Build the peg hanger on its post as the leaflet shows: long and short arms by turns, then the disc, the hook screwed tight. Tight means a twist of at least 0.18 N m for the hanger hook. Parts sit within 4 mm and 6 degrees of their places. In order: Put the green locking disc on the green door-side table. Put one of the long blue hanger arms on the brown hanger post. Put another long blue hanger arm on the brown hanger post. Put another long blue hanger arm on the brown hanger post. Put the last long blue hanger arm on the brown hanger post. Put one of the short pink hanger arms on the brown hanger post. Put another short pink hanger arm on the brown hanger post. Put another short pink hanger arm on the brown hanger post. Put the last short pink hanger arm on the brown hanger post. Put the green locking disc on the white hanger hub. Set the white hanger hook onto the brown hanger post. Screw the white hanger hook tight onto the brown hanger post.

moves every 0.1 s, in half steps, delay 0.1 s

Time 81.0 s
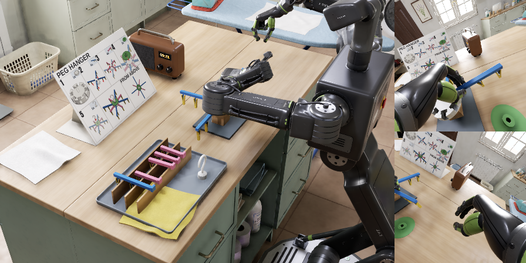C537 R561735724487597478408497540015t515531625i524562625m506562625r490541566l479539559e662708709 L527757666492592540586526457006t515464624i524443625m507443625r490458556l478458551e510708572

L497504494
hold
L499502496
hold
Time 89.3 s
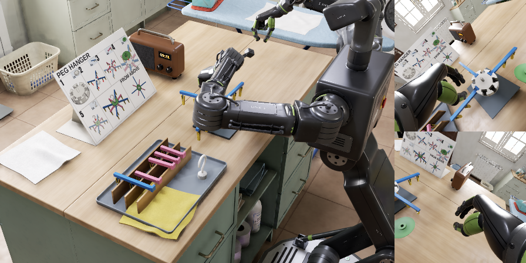C537 R561735724487597477408497540015t515531625i524562625m506562625r490541566l479539559e662707709 L509744637503600509563505422020t515470624i524436626m507436625r490460566l479461560e503699538

L454498425499528501500
L451498425499528501500e516506421
L453498427499528501500
L455496424499528501500
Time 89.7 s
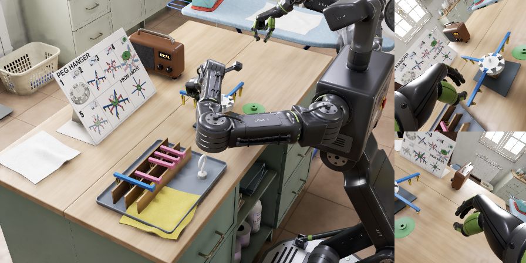C537 R561735724487597478408497540015t515531625i524562625m506562625r490541566l479539559e662708709 L499745620504600508545505411020t515470624i524436626m507436625r490460566l479461560e506701518

L455496424499528501500
L455502424497528500500
L455500424499528501500
L455498424497528503500e518506464
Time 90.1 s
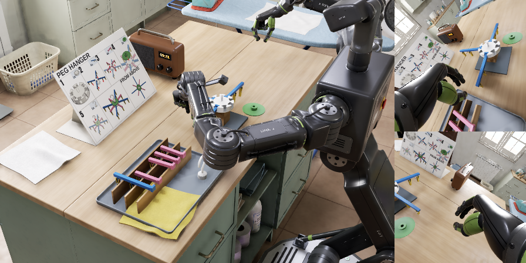C537 R561734724487597478408497540015t515531625i524562625m506562625r490541566l479539559e662708709 L489745604505600505525504403020t515470624i524436626m507436625r490460566l479461560e510704505

L457498422497528503500
L454498425499528501500
L454498425499530501500
L457498425497530503500
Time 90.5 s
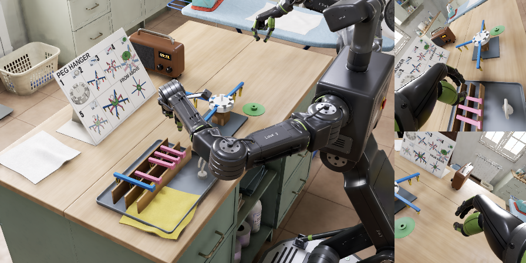C537 R561734724487597478408497540015t515531625i524562625m506562625r490541566l479539559e662708709 L480744590505600504507503400020t515470624i524436626m507436625r490460566l479461560e514706499

L458498427498528504500
L458500427500528503500e497498503
L457500425499528501500
L458500424497528503500
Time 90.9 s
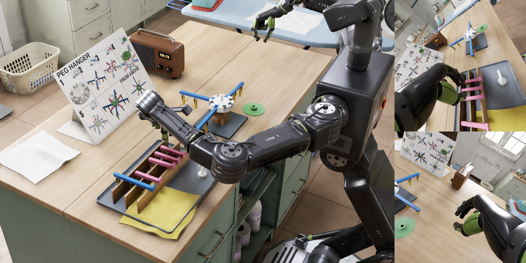C537 R561734724487597478408497540015t515531625i524562625m506562625r490541566l479539559e662708709 L469745572504600502483503401020t515470624i524436626m507436625r490460566l479461560e514707497

L458504424497528503500
L454502422498528504500
L457512428498528504500
L464532438499524501500
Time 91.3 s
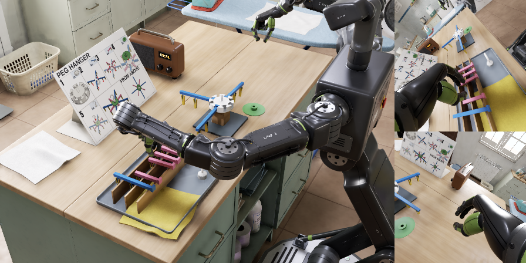C537 R561735724487597478408497540015t515531625i524562625m506562625r490541566l479539559e662707709 L461745557502600501466502406020t515470624i524436626m507436625r490460566l479461560e512707502

L476552457499516501500
L486566480497508503500e491516520
L496566496
L501552501
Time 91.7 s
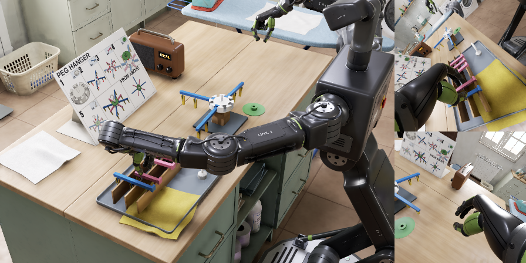C537 R561735724487597478408497540015t515531625i524562625m506562625r490541566l479539559e662708709 L453756546501600501451501413020t515470624i524436626m507436625r490460566l479461560e509710508

L504536502
L503524500
L504512499
hold
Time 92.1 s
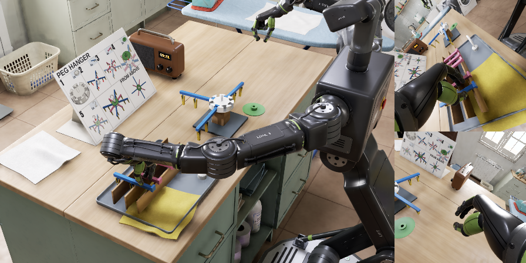C537 R561734724487597478408497540015t515531625i524562625m506562625r490541566l479539559e662708709 L453765546501600500451500413020t515470624i524436626m507436625r490460566l479461560e509713509

hold
hold
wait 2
L503498503
hold
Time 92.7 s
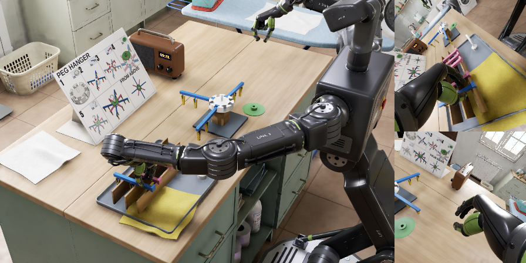C537 R561734724487597478408497540015t515531625i524562625m506562625r490541566l479539559e662708709 L454766546501600500451500413020t515470624i524436626m507436625r490460566l479461560e509713508

hold
hold
L501500499t500497500i499502500m500501500
L500502497500502500500t500492498i499505499m499503499r500499498l500499498
L499504496t500497499i499503499m500501500r500500499l500500499
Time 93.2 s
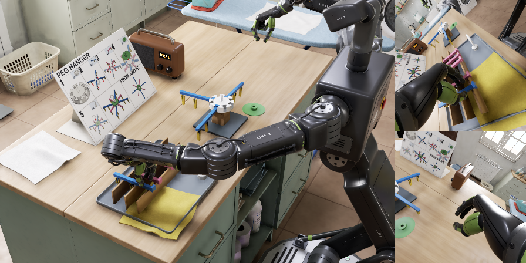C537 R561734724487597478408497540015t515531625i524562625m506562625r490541566l479539559e662708709 L454766546501600500451500413019t515470624i524436626m507436625r490460566l479461560e509714508

L499506499t500501500i501500500m500501500r500500501l500500501
L501508499t500504501i500498501m500500501r500500501l500500501
L503508497
L502508496
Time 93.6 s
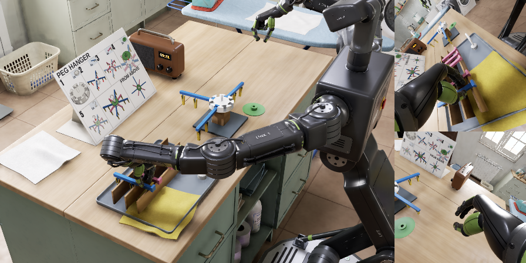C537 R561734724487597478408497540015t515531625i524562625m506562625r490541566l479539559e662708709 L453768546501600500451500413015t515467624i524438625m506437625r490460566l479461560e509714510

L502508496
L501506499
L501502499
L503500500
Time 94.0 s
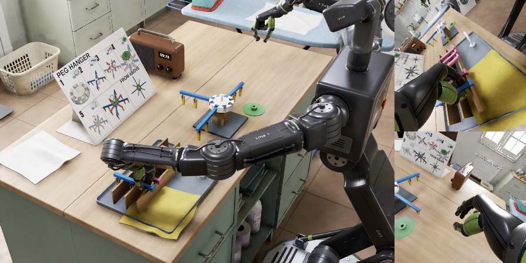C537 R561734724487597478408497540015t515531625i524562625m506562625r490541566l479539559e662708709 L453770545501600500451500413016t515468624i523437626m506437625r490460566l479461560e509715510

hold
hold
hold
L501498499t500495500i500506500m500505500
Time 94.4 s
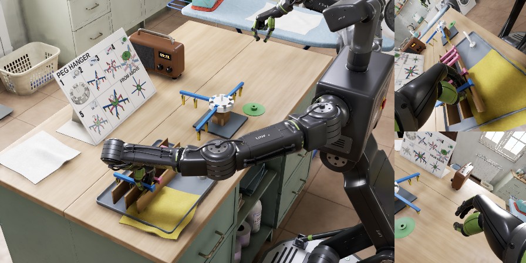C537 R561734724487597478408497540015t515531625i524562625m506562625r490541566l479539559e662708709 L453770546501600500451500413016t515468624i523437626m506438625r490460566l479461560e509715510

hold
Li500507499m500505499
Lt500499500i500502499m500501499
Lt501490497i499506498m500505498r500500499l500500499
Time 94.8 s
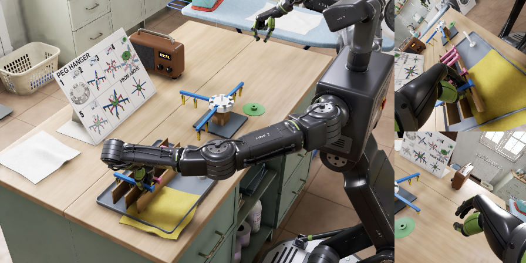C537 R561734724487597478408497540015t515531625i524562625m506562625r490541566l479539559e662708709 L453770545501600500451500413010t515466625i524442626m506441626r490460566l479461560e509715510

Lt502479492i498510496m499509496r500500497l500500497
Lt503471487i497514494m499513493l501500497
Lt503473488m499512494r500500497
Li498514494m500513493r500500497l501499498
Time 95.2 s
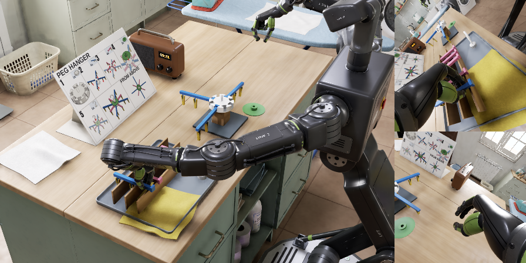C537 R561734724487597478408497540015t515531625i524562625m506562625r490541566l479539559e662708709 L453770545501600500451500413006t515464624i523443625m506442625r490460563l479461557e509715510

Li498515494m500513494l500500498
Lr500500497l500500498
Ll500500498
Lr500499497l500499498
Lt502485495i499508497m499507497r500500499l500500499
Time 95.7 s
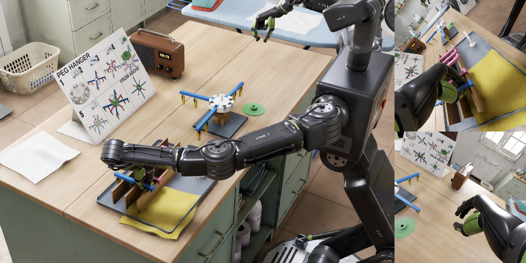C537 R561734724487597478408497540015t515531625i524562625m506562625r490541566l479539559e662708709 L453770546501600500451500413006t515464624i523443625m507442625r490460559l479460554e509715510

Lt500499500i500501500m500501500r500500501l500500501
Lt500502500i500498500m500498500
Lt500503500i500496500m500496500
Lt500503499
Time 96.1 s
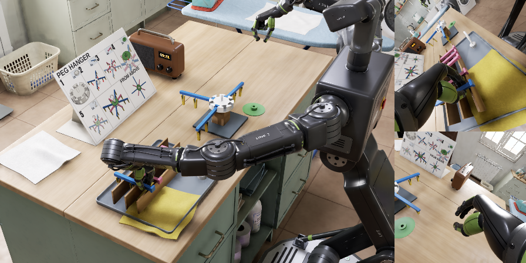C537 R561734724487597478408497540015t515531625i524562625m506562625r490541566l479539559e662708709 L453770546501600500451500413011t515466624i524441626m508441625r490460560l479460554e509715510

hold
Lt500501500i500498500m500499500r500500502l500500502
hold
Lr500500502
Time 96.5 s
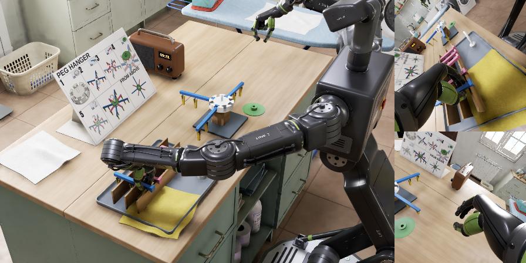C537 R561734724487597478408497540015t515531625i524562625m506562625r490541566l479539559e662708709 L453770545501600500451500413016t515469624i524438625m508438625r490460561l478460555e509715510

Lm499499500r500500502l500500501
Lr500500502l500500501
Lr500500502l500500501
Ll500500501
L503500500r500500501l501501502
L501502501
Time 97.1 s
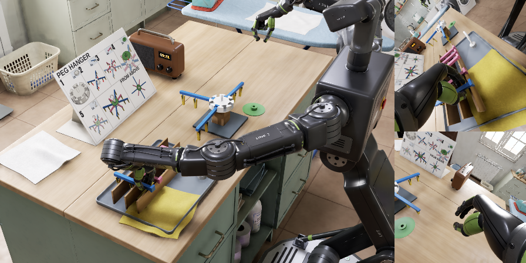C537 R561734724487597478408497540015t515531625i524562625m506562625r490541566l479539559e662708709 L453770545501600500451500413016t515468624i524437625m507437625r490460564l478460557e509715510

L501502501t500501500r500500501
L500502500
hold
hold
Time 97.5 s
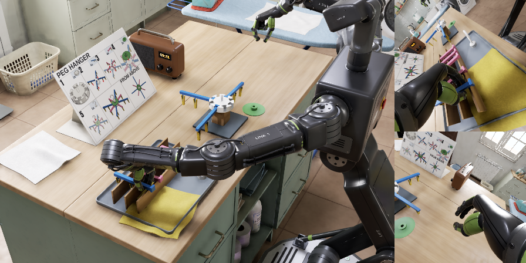C537 R561734724487597478408497540015t515531625i524562625m506562625r490541566l479539559e662708709 L453771546501600500451500413017t515469624i524437625m507437625r490460565l479461559e509716510

L503498500
Lr500500501
hold
Lt500496500i500505500m500505500l500500501
hold
Li500506500m500505500
Lt500496500i500506500m500506500
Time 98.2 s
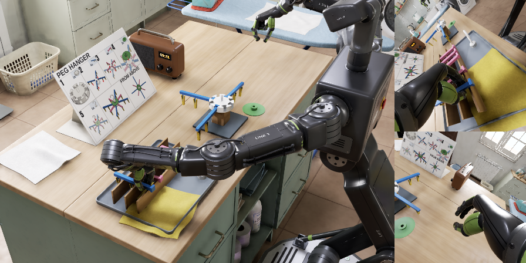C537 R561734724487597478408497540015t515531625i524562625m506562625r490541566l479539559e662708709 L453771546501600500451500413011t515467624i524441626m507440625r490460566l479461560e509716510

Lt500498499i499502499m500502499
Lt501487496i498506498m499506497r500500498l500500498
Lt503476490i497510495m499509494r500500497l500500497
Lt503472488i498513494m499512493l501500497
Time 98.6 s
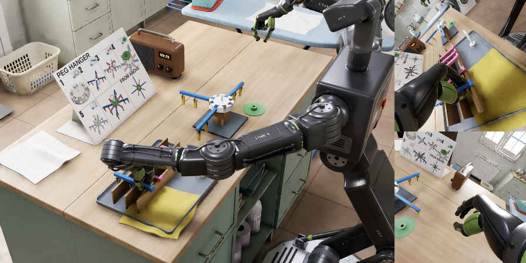C537 R561734724487597478408497540015t515531625i524562625m506562625r490541566l479539559e662708709 L453771546501600500451500413009t515466624i524443626m507443625r490460566l479461559e509716510

Lt503474489i498513494r500500497l501500497
L501494499t503474489i497514494m499513494r500500497
L501488499l500500498
L503478500r500500497l500500498
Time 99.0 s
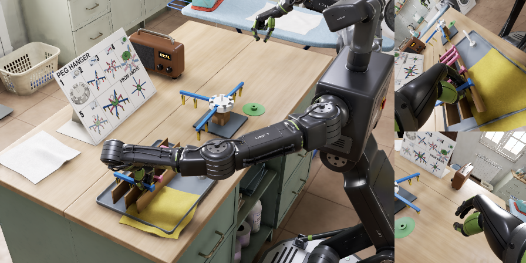C537 R561734724487597478408497540015t515531625i524562625m506562625r490541566l479539559e662708709 L453771546501600500451500413006t515464624i524444625m507443625r490460562l479461556e509716510

L504464499
L501448499r500500497l500499498
L500430497
L500420500e494464505
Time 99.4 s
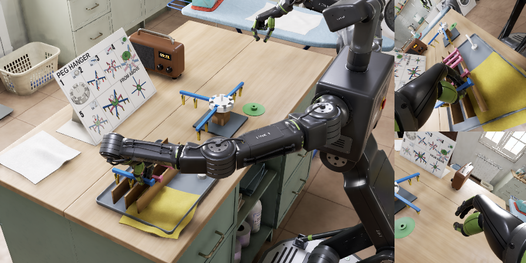C537 R561734724487597478408497540015t515531625i524562625m506562625r490541566l479539559e662708709 L453765546501600500451500413006t515465624i522443625m507443625r491460559l479461554e509713509

L501418501r499499499l500499499
L507428507500494500500
L519444520501480501500
L529464531500470503500t502474489i499514495r500499499l500499499
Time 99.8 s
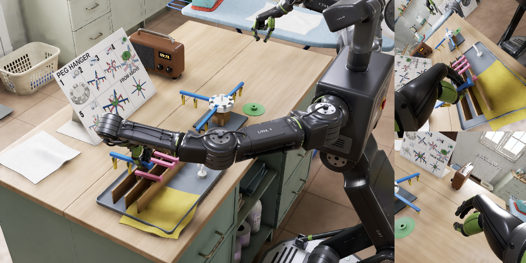C537 R561734724487597478408497540015t515531625i524562625m506562625r490541566l479539559e662708709 L453747547501600500452500412006t515465624i522443625m507443625r490459557l479459552e509706509

L534482536500464503500
L536492541500462503500
L536496541500462503500i497513495r500498499e528496454
L534498539500464503500
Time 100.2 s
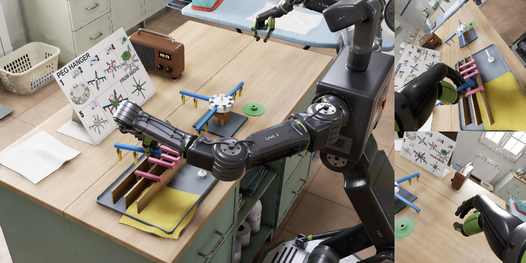C537 R561734724487597478408497540015t515531625i524562625m506562625r490541566l479539559e662708709 L458743553499600499472499404006t515465624i524444625m507443625r490459557l478458551e515706497

L536500538500464503500
L536502535498462504500
L534498536498462504500
L534496536498462504500
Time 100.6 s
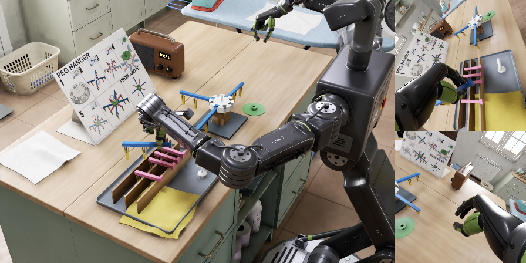C537 R561735724487597478408497540015t515531625i524562625m506562625r490541566l479539559e662707709 L466743563496600497504497400006t515465624i524444625m507443625r490457556l478458551e520705490

L533496538499464501500
L533496538499462501500
L531498539497462503500
L530500540497464503500
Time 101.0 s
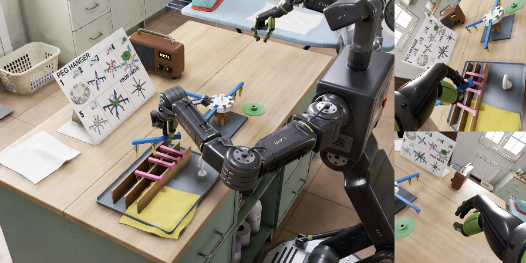C537 R561734724487597478408497540015t515531625i524562625m506562625r490541566l479539559e662707709 L473742571496600494531496405006t515465624i524444625m507443625r490457556l478458551e521705488

L533500541499464501500
L534500539499462501500e482486528
L533498541496462501500
L531496542496462501500
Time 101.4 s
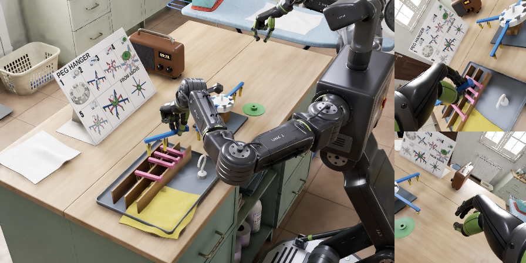C537 R561735724487597478408497540015t515531625i524562625m506562625r490541566l479539559e662708709 L480743580496599491556494417006t515465624i524444625m507443625r490457556l478458551e518703493

L533496543496462501500
L531498542497464500500
L531496539497464500500
L534498536496462498500
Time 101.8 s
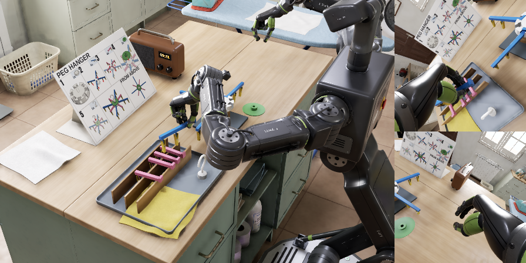C537 R561734724487597478408497540015t515531625i524562625m506562625r490541566l479539559e662708709 L487743590499599487577493436006t515465624i524444625m507443625r490457556l478458551e512700504

L533498538494462500500t504474489
L531498539496464501500
L531498539497464500500
L533496538496462498500
